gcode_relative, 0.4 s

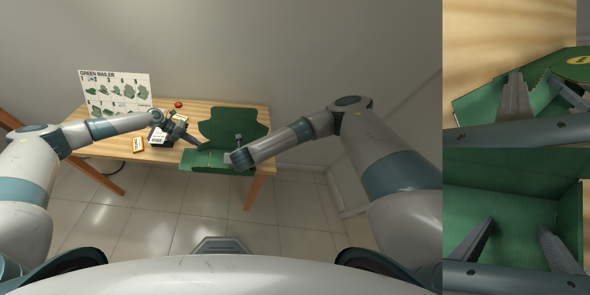R 543 -81 839, 54 -5 -84, -8 -100 0, 79. L 624 114 859, -5 -73 -68, -6 -68 73, 0. Base. Head 0 52. Camera 129 1 1472, 61 0 -79, 0 -100 0

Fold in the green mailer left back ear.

T1 G91 G1 X0.0 Y0.0 Z0.0 A0.0 B0.0 C0.0 S79.6
T2 G91 G1 X-25.8 Y-22.7 Z-0.3 A-1.0 B-8.5 C-0.2 S0.0
